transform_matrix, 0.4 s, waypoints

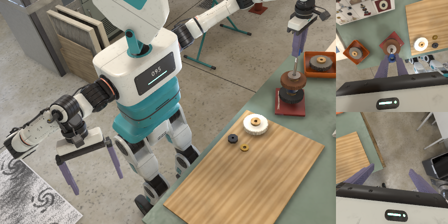R 367 -442 340, 31 -14 -94, -42 -91 0, 128. L 473 474 304, 0 0 -100, 0 -100 0, 25. Camera 982 -548 1166, -57 39 -72, 68 72 -15
right matrix: 0.853 -0.420 0.311 0.367 -0.395 -0.908 -0.142 -0.442 0.342 -0.001 -0.940 0.340; gripper: 0.128
left matrix: 1.000 0.002 0.000 0.473 0.002 -1.000 -0.003 0.474 0.000 0.003 -1.000 0.304; gripper: 0.025

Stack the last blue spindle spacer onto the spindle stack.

right matrix: 0.856 -0.415 0.308 0.368 -0.391 -0.910 -0.138 -0.442 0.337 -0.002 -0.941 0.340
left matrix: 1.000 0.003 0.007 0.474 0.003 -1.000 0.003 0.475 0.007 -0.003 -1.000 0.293; gripper: 0.019
